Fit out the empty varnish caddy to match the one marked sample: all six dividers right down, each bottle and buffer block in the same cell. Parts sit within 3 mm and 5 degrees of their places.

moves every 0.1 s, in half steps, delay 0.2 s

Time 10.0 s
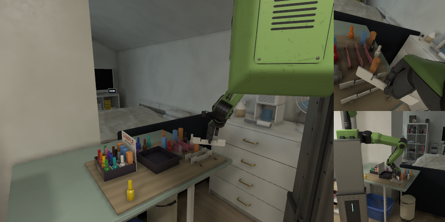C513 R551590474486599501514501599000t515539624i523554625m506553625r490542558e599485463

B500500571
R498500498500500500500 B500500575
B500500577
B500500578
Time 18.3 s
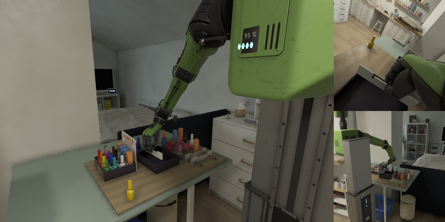C513 R481600467498599488427490432000t515539624i523554625m506553625r490542559e522501452

R500522500e500522500
R500510500
hold
hold
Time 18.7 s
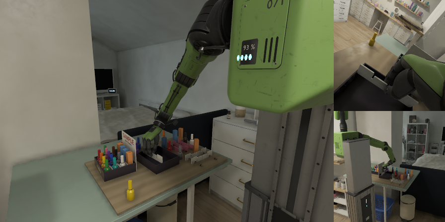C513 R481604467498599488427490432000t515539624i523554625m506553625r490542559e522505452

hold
hold
R500500500
hold
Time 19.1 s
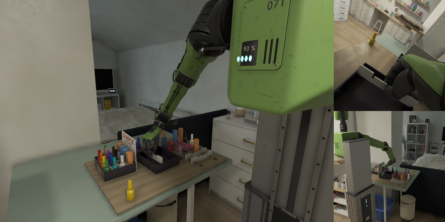C513 R481604467498599488427490432000t515539624i523554625m506553625r490542559e522505452

hold
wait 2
R500502500
R500504500
R500506500
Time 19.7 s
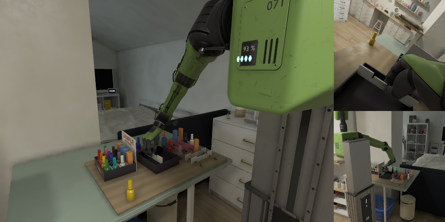C513 R481605467498599488427490432000t515539624i523554625m506553625r490542559e522505452

R500508500
R500508500
R500506500
R500508500
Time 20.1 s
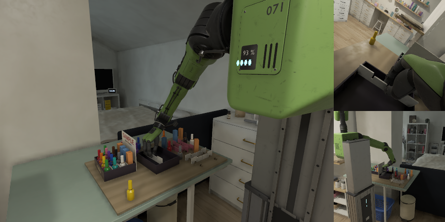C513 R481606467498599488427490432000t515539624i523554625m506553625r490542559e522507452

R500510500
R500510500
R500508500
R500508498
